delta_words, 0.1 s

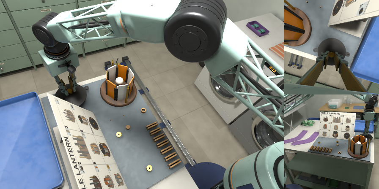R -240 772 530, 0 100 0, -77 0 -64, 24. Camera 1686, 12 82 56, 99 -15 0

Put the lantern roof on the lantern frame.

R right 13 up 53 away 2 ccw 4 close 24
